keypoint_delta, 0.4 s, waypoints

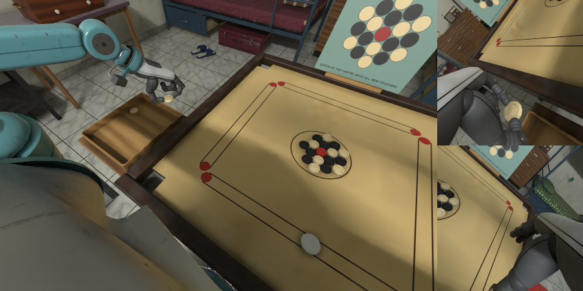R 396 269 49, 0 100 0, 67 0 74, 96, tips 15 -12 123, 21 106 124, 4 106 125. L -156 370 448, 0 100 0, -86 0 -51, 14, tips 17 -26 107, 18 -66 107, 6 -44 65. Camera 1139, 0 81 59, 100 0 0

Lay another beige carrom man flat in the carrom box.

R500500500500500499500500499 L389522541510499509488499490t500498499i501504498m500500500
